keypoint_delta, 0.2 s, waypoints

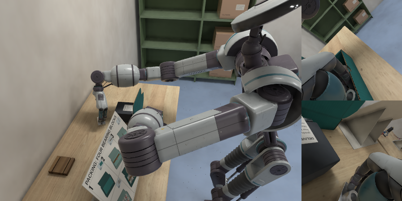R -323 978 1092, -19 98 -6, 28 0 -96, 25, tips 22 34 153, 30 79 154, 6 80 155. L 7 974 963, -17 98 5, -23 0 -97, 24, tips 22 -35 153, 30 -79 154, 6 -80 154. Base. Camera 1018, -1 61 79, 100 1 0

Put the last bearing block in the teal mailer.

R500500500503499485496499513t501512497i500494498m500497499 L501499499498499496500499505t500501500i501500500m500499500 B500500500
